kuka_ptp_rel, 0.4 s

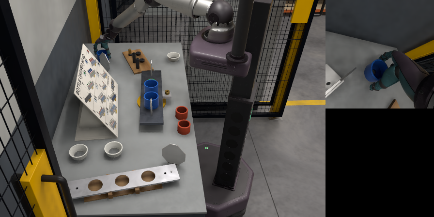R joints 14 90 0 40 9 14 -13, 777 -157 42, 0 0 -100, 98 -18 0, 87, tips 15 -4 125, 24 98 126, 7 98 125, -10 40 66, -21 39 60. Torso joints 856. Base. Camera -188 1324 1033, 28 -72 -63, -93 -36 0

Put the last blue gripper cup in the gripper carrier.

GRIP(77.6)
SET_thumb({thumb_x 0.3, thumb_y 5.8, thumb_z 0.2})
SET_index({index_x -0.9, index_y -5.7, index_z 0.2})
SET_middle({middle_x -0.1, middle_y -6.1, middle_z 0.0})
